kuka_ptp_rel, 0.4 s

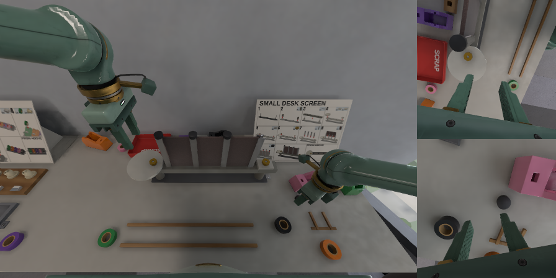R joints 83 77 -107 126 92 -81 47, 332 -342 79, -1 0 -100, 50 -86 0, 44. L joints -35 138 51 120 144 -86 -4, 399 204 326, -1 0 -100, -100 -1 1, 42. Torso joints 338. Base. Head 0 47. Camera 146 0 593, 68 0 -73, 0 -100 0

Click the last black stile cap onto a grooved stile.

R: PTP_REL {A1 -1.73, A2 -0.81, A3 0.38, A4 -7.15, A5 0.20, A6 3.97, A7 -7.42}
L: PTP_REL {A1 0.08, A2 -0.04, A3 0.00, A4 0.12, A5 -0.01, A6 0.01, A7 0.07}
